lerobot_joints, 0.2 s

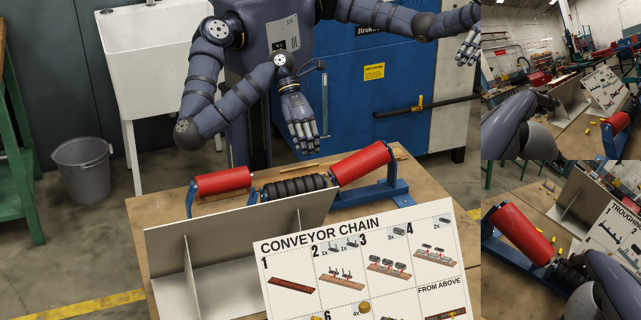R joints 46 44 -40 135 31 -113 75, 474 -209 159, 10 5 -99, 93 -37 8, 82, tips 15 -2 124, 21 95 125, 4 95 126, -13 96 122, -28 96 107. L joints 75 29 -30 55 107 -84 -32, 655 161 336, -9 -62 -78, -50 71 -50, 96, tips 15 12 123, 21 -106 124, 4 -106 125, -13 -107 122, -28 -104 102. Torso joints 703. Camera 1650 -1204 1079, -71 47 -53, 58 81 -7
{"right_j1.pos": 46.3, "right_j2.pos": 43.6, "right_j3.pos": -40.0, "right_j4.pos": 135.0, "right_j5.pos": 31.3, "right_j6.pos": -113.2, "right_j7.pos": 74.6, "right_grip.pos": 85, "right_thumb_x.pos": 14.8, "right_thumb_y.pos": -1.9, "right_thumb_z.pos": 124.2, "right_index_x.pos": 21.0, "right_index_y.pos": 95.1, "right_index_z.pos": 125.3, "right_middle_x.pos": 3.8, "right_middle_y.pos": 95.1, "right_middle_z.pos": 125.5, "right_ring_x.pos": -12.6, "right_ring_y.pos": 95.9, "right_ring_z.pos": 121.8, "right_little_x.pos": -27.6, "right_little_y.pos": 96.0, "right_little_z.pos": 106.6, "left_j1.pos": 75.2, "left_j2.pos": 28.5, "left_j3.pos": -30.0, "left_j4.pos": 54.9, "left_j5.pos": 107.1, "left_j6.pos": -83.7, "left_j7.pos": -31.6, "left_grip.pos": 100, "left_thumb_x.pos": 15.0, "left_thumb_y.pos": 12.0, "left_thumb_z.pos": 123.1, "left_index_x.pos": 21.1, "left_index_y.pos": -105.7, "left_index_z.pos": 124.2, "left_middle_x.pos": 4.0, "left_middle_y.pos": -106.2, "left_middle_z.pos": 125.3, "left_ring_x.pos": -12.5, "left_ring_y.pos": -106.9, "left_ring_z.pos": 121.5, "left_little_x.pos": -28.1, "left_little_y.pos": -104.4, "left_little_z.pos": 102.2, "t1.pos": 703.4}

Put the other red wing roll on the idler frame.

{"right_j1.pos": 48.0, "right_j2.pos": 53.1, "right_j3.pos": -38.8, "right_j4.pos": 133.2, "right_j5.pos": 45.5, "right_j6.pos": -108.9, "right_j7.pos": 74.6, "right_grip.pos": 86, "right_thumb_x.pos": 14.8, "right_thumb_y.pos": -2.2, "right_thumb_z.pos": 124.2, "right_index_x.pos": 20.9, "right_index_y.pos": 94.9, "right_index_z.pos": 125.7, "right_middle_x.pos": 3.7, "right_middle_y.pos": 95.6, "right_middle_z.pos": 125.8, "right_ring_x.pos": -12.8, "right_ring_y.pos": 96.4, "right_ring_z.pos": 121.1, "right_little_x.pos": -27.8, "right_little_y.pos": 97.0, "right_little_z.pos": 106.5, "left_j1.pos": 75.0, "left_j2.pos": 28.6, "left_j3.pos": -30.0, "left_j4.pos": 55.1, "left_j5.pos": 107.1, "left_j6.pos": -83.6, "left_j7.pos": -31.7, "left_grip.pos": 100, "left_thumb_x.pos": 15.0, "left_thumb_y.pos": 12.0, "left_thumb_z.pos": 123.1, "left_index_x.pos": 21.1, "left_index_y.pos": -105.7, "left_index_z.pos": 124.2, "left_middle_x.pos": 4.0, "left_middle_y.pos": -106.2, "left_middle_z.pos": 125.3, "left_ring_x.pos": -12.6, "left_ring_y.pos": -106.9, "left_ring_z.pos": 121.5, "left_little_x.pos": -28.1, "left_little_y.pos": -104.4, "left_little_z.pos": 102.2, "t1.pos": 705.1}
